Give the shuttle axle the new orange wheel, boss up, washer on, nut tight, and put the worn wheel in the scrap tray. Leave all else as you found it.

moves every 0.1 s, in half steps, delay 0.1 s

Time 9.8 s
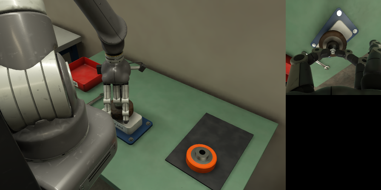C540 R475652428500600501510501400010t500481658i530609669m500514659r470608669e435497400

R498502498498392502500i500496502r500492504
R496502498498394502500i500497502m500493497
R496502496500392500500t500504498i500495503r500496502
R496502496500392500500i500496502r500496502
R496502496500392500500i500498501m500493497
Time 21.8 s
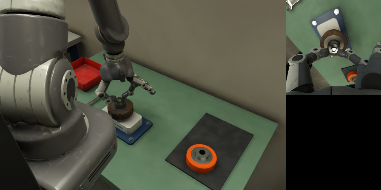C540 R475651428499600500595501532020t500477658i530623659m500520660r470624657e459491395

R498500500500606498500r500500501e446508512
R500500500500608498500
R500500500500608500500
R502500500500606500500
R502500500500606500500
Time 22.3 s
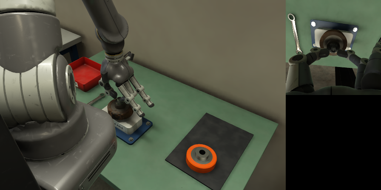C540 R475651428499600500575501434020t500477658i530622659m500520660r470624658e446493398

R498500500500608498500
R498500500500608498500
R500500500500608500500
R502502498500608500500
R500502500500606500500
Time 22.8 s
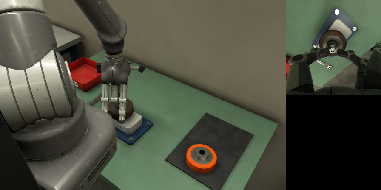C540 R475651428500600501481501402020t500477658i530622659m500520660r470623658e432498400

R500500500500578500500
R500500500500534500500r500502498
hold
hold
Rt500501500i500502498m500499500r500502498
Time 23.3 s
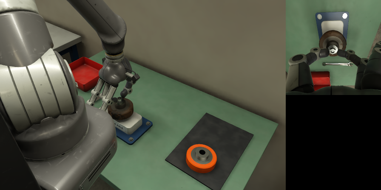C540 R475651428500600501431501428020t500477658i530622659m500520660r470623658e424503402

Rt500505500m500495500r500502498
hold
Rt500505500i500503497m500495500
Rt500499500m500499500
Rt500501499i500502498m500496498r500501499
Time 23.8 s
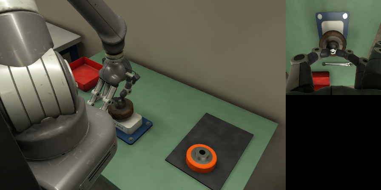C540 R475651428500600501431501427012t500481658i530621660m500516660r470622659e424502402

Ri500500499m500497498r500499501
R500500500500472500500t500503498i500499501m500496498r500498502
R500500500500426500500t500503499i500499501r500498502
R500500498500398500500t500504499m500496499r500497502
R500500498500392500500t500504498i500498501m500495498r500496503
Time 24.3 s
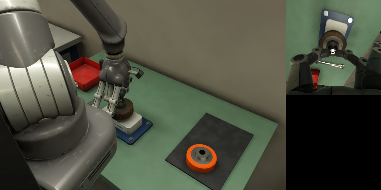C540 R475651428500600501462501408010t500481658i530618663m500514659r470620662e427500401

R498500498500392500500t500505498i500497503m500494498r500496503
R498500500500392500500i500496503m500493497r500498501
R498502500500392500500t500506497i500492505m500492496r500499501
R498502500500392500500i500492505m500492496r500499501
R498502498500394500500t500505498i500492505m500493497r500499500
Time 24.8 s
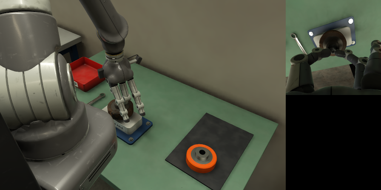C540 R475651428500600501560501420010t500481658i530611668m500514659r470609669e441494399

R496502498500392500500i500492505
R496502498500392500500t500504498i500492505m500494497r500499501
R498502498498394500500i500493504r500494503
R498502498498392500500
R498502496500392502500i500497501r500496502
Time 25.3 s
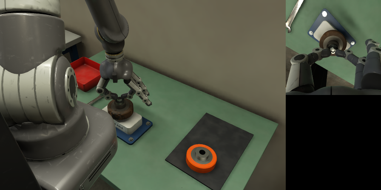C540 R476651429500600500599500511010t500482658i530600674m500515660r470605672e453491397

R498502496500392502500i500498501r500495502
R498502496498394500500i500498501r500494503
R498502496498394500500i500497501
R498502494500392500500i500498501m500492497r500495502
R498502494500392500500i500498500
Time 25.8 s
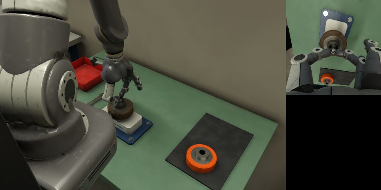C540 R476651429500600500541500591010t500482657i530596676m500515660r470597675e464490394

R498502494498392500500i500499500
R498502494498392500500t500503499
R498504494498392500500
R498504494498394500500
R500504494498394500500m500493497
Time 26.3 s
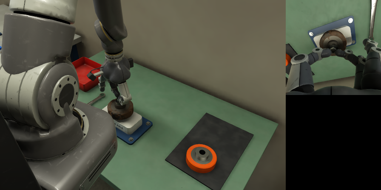C540 R475651429501600500441500581010t500482658i530595676m500515660r470594676e473490392

R500504494498392500500
R500504494498392500500t500503499
R500504494498394500500r500501500
R500504496500394500500i500501500m500494497
R500504496500392500500i500502499r500502499
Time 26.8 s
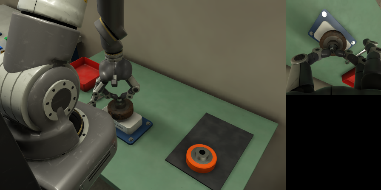C540 R475651429501600500400501491010t500482658i530595676m500515660r470595676e483491389

R500504496498392500500t500502499
R500504496498418500500t500501499i500500499m500497499
R500502498498458500500t500501500i500499501m500501500r500499500
R500502498500514500500t500498500i500499501m500502500r500499501
R500502498500570502500t500497500m500504500
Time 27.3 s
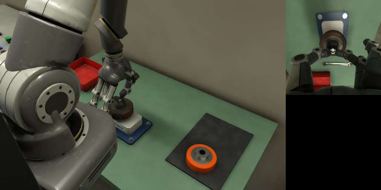C540 R475651429501600500429501430010t500481658i530596676m500515660r470596675e491494387

R500500498500602502500t500495500m500505500
R500500498500612500500t500496500
R500500500500610500500i500507496m500503500r500507497
R500500500498608500500t500499500i500517491r500516491
R502500500498608500500i500517490r500521487
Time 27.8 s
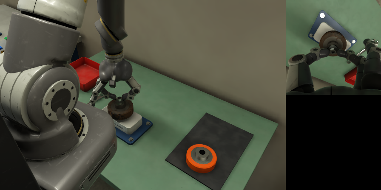C540 R475651428500600500402500519020t500477658i530598675m500520660r470599675e483491389

R500500500500608500500i500516490r500518487
R500500500500608500500i500514490r500513490
R500500498500608500500i500511491r500508493
R500500500500608500500i500507494r500505496
R500500500500608500500r500503497
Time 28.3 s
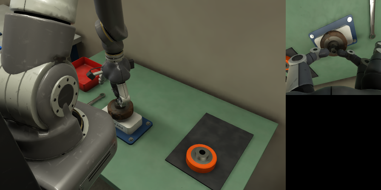C540 R475651428500600500458500591021t500476658i530621660m500521660r470621660e474490392

R500500500500608500500i500502498
R498500498500606500500
R500500498500606500500
R500500500500608500500
R500500500500608500500
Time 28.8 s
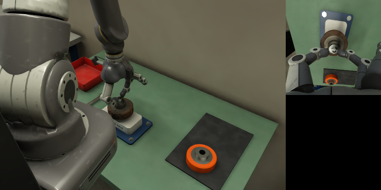C540 R475651428499600500566501576021t500476658i530624657m500521660r470624657e465490394

R500500500500608500500
R500500500500606500500
R500500500500606500500
R500500500500608500500
R500500500500608500500
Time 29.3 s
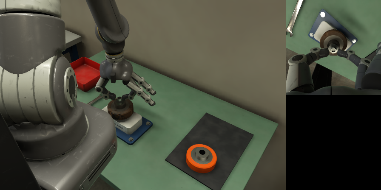C540 R475651428499600500600501491021t500476658i530624657m500521660r470624657e455491396

R500500500498606500500
R500500500498606498500
R500500500500608498500
R500500500500608498500
R500500498500608500500
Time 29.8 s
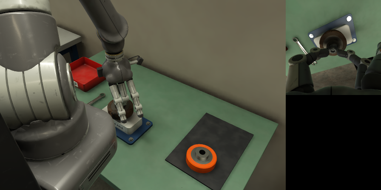C540 R475651428500600500542501409021t500476658i530624657m500521660r470624657e441494399

R500500500500608500500
R500500500500606500500
R500500500500606498500
R502500500500578498500
R500500500500534500500
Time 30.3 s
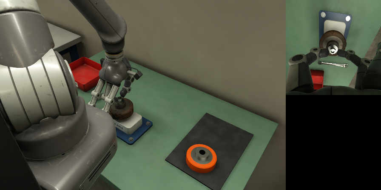C540 R475651428501600500437501423021t500476658i530624657m500521660r470624657e426501401

R500500498
hold
hold
Rt500501500
Rt500505500m500496500
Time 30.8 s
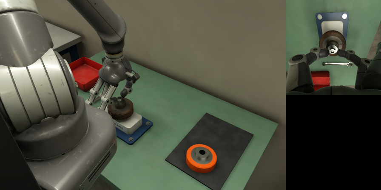C540 R475651428500600500431501428021t500476658i530624657m500521660r470624657e424502401

hold
R500500500t500505500m500496500
Rt500504500m500495500
Rt500499500
Rt500500499i500499501m500499499r500499501
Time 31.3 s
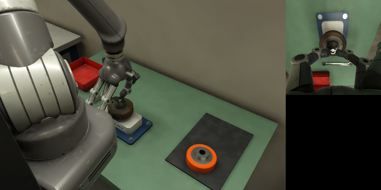C540 R475651428500600500431501428011t500481658i530624657m500515660r470624657e424502401

Rt500501498i500496504m500498498r500497503
Ri500494505r500496504
R500500500500470500500t500504499i500493506m500496499r500495505
R500500500500422500500t500504499i500493506m500496499r500492506
R500500500500394500500t500505498i500492506m500495498r500492506
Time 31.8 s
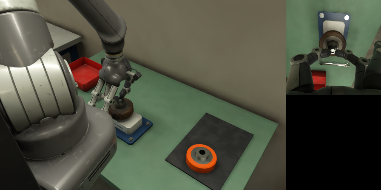C540 R475651428501600500445501417010t500481658i530618662m500514659r470620661e425501401

R500500498500388500500i500494504m500494497
R500502498500386500500t500506498i500497502m500493497r500492505
R498502498500386500500t500506497i500495503m500492496r500492505
R498502498500386500500t500507497i500493504m500491496r500492505
R498502498498386500500i500493504m500490495r500492505
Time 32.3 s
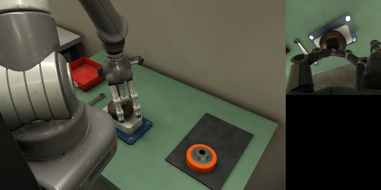C540 R475651428500600501548501412010t500481658i530610668m500514659r470608669e440494399

R498502498498386500500i500492504r500492505
R498502498500388502500t500508496i500492504m500489494r500493504
R496502498500388502500i500492504r500495502
R496502498500388500500
R498502496500388500500i500496502r500497501
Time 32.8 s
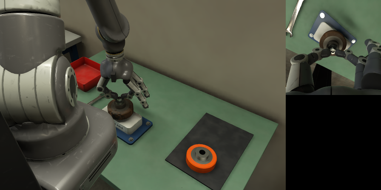C540 R476651429500600500600500502010t500482658i530598674m500514659r470598675e453491396

R498502496500386500500
R498502496498386500500
R498502496498386500500
R498502496498388502500
R498502496500388502500
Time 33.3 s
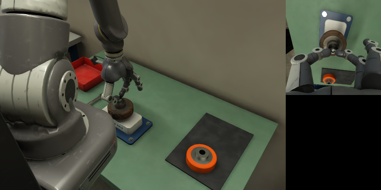C540 R475650429500600500554500584010t500482658i530596676m500515659r470596676e463490394

R498502496500388500500
R500502496500386500500
R500502496498388500500
R498502496498388500500
R498502496500388500500
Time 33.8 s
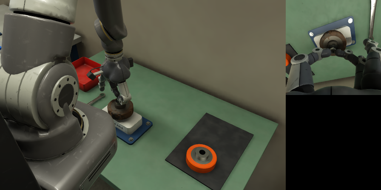C540 R475650429501600500441501581010t500482658i530595676m500515659r470596676e473490392

R498502496500388500500
R498502496498388500500
R498502496498388500500
R498502496500388500500
R498502496500386502500
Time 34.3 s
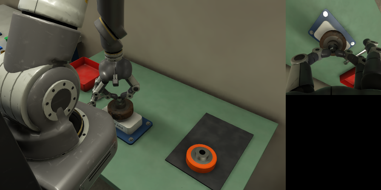C540 R475650429501600500401501485010t500482658i530595676m500514659r470596676e484491389

R498502496498388500500
R500502496500392500500
R500500498500418500500
R500500498500460500500
R498498498
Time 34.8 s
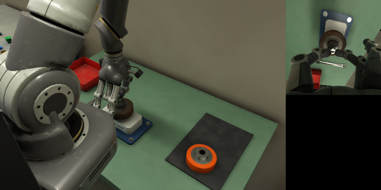C540 R475650428501600501451501413009t500481658i530595676m500514659r470596676e494494386

R498494500
R500490500
R500486498
R500490498
R500496500
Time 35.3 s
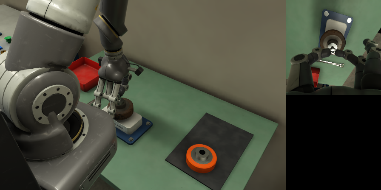C540 R475648428501600501452501412009t500481658i530595676m500514659r470596676e494493384

hold
hold
hold
R504488500t500506497i500499501m500491495r500499501
R510478500500502500500t500504498m500493496
R530478497500510500500m500494497
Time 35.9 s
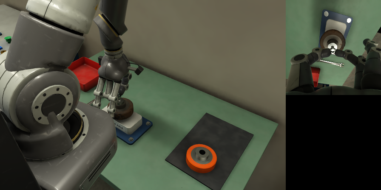C540 R475647428501600501452501412009t500481658i530595676m500514659r470596676e494492383

R554486492498522500500t500503498m500495497
R578494494500530502500i500502499m500496498r500502499
R596498493500534502500t500503499i500505497r500504497
R606500493500536500500t500502499i500507496r500507496
R608500493500538498500i500507496m500497498r500507496
